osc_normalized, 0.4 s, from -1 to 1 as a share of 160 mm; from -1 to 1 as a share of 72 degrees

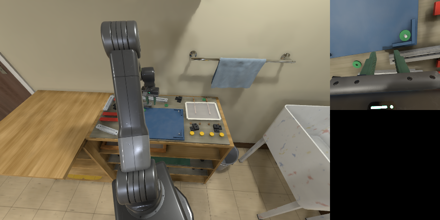R 570 -190 860, 0 0 -100, 50 87 0, 38. Base. Camera -93 -30 1486, 65 -26 -72, -37 -93 0

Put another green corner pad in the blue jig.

[0.006, -0.574, -0.038, 0.002, 0.002, -0.117, 0.31, 0.000, 0.000, 0.000]
